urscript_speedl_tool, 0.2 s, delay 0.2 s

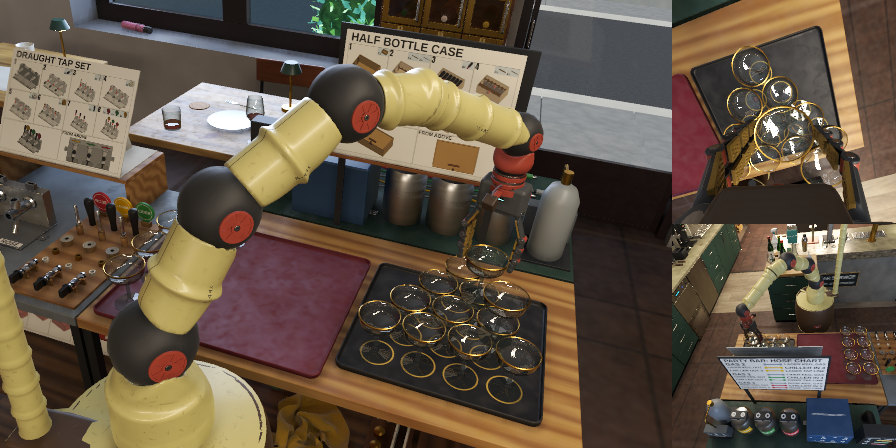R 368 695 990, 0 100 -1, 84 0 -55, 89. Camera 944, 4 54 84, 100 -7 0

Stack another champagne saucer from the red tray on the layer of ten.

speedl(in_tool([-0.008, 0.011, 0.028, 0.00, 0.00, 0.00]), a=5)
rq_move(93)
